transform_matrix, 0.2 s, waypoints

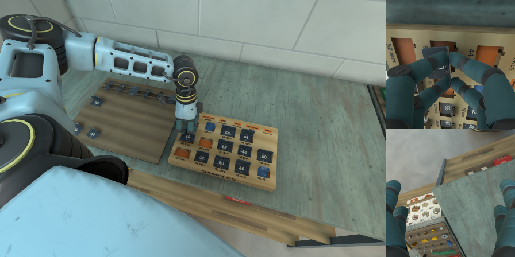R 333 -371 323, 0 0 -100, 0 100 0, 112, tips 19 -66 131, 19 66 131, -19 66 131, -19 -66 131. L 389 262 69, -11 -12 -99, 93 34 -14, 0, tips 18 3 130, 19 -9 130, -19 -6 131, -19 6 131. Base. Head 36 56. Camera 110 41 601, 45 33 -83, 59 -81 0
right matrix: -1.000 0.000 -0.002 0.333 0.000 1.000 -0.001 -0.371 0.002 -0.001 -1.000 0.323; gripper: 0.112; thumb: 0.019 -0.066 0.131; index: 0.019 0.066 0.131; middle: -0.019 0.066 0.131; ring: -0.019 -0.066 0.131
left matrix: -0.350 0.931 -0.106 0.389 0.933 0.337 -0.123 0.262 -0.078 -0.142 -0.987 0.069; gripper: 0.000; thumb: 0.018 0.003 0.130; index: 0.019 -0.009 0.130; middle: -0.019 -0.006 0.131; ring: -0.019 0.006 0.131
base: 0.000 0.000 0.000
head: 0.628 0.976

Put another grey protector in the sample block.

right matrix: -1.000 0.000 -0.003 0.333 0.000 1.000 -0.002 -0.371 0.003 -0.002 -1.000 0.323
left matrix: -0.351 0.931 -0.104 0.389 0.933 0.337 -0.125 0.262 -0.082 -0.141 -0.987 0.065; thumb: 0.018 -0.007 0.124; index: 0.019 0.008 0.121; middle: -0.019 0.011 0.121; ring: -0.019 -0.012 0.120
